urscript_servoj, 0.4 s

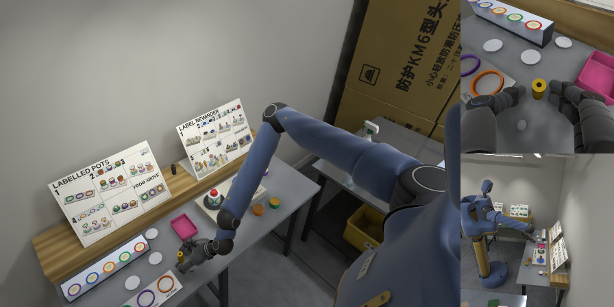R joints 81 35 -128 114 -14 -58 -144, 746 -91 37, 69 14 -71, 20 -98 -1, 42, tips 0 -33 176, 15 32 178, -15 32 178. Torso joints 839. Base. Camera 279 354 1155, 35 -67 -66, -88 -47 0
servoj([1.4206, 0.6100, -2.2257, 1.9881, -0.2454, -1.0106, -2.5177])
rq_move(185)
set_thumb([0.000, -0.033, 0.176])
set_index([0.015, 0.032, 0.178])
set_middle([-0.015, 0.032, 0.178])
set_torso([0.839])
set_base([0.000, 0.000, 0.0000])

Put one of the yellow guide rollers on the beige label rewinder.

rq_move(208)
set_thumb([0.000, -0.026, 0.176])
set_index([0.015, 0.024, 0.178])
set_middle([-0.015, 0.023, 0.178])
set_base([0.000, 0.000, 0.0003])
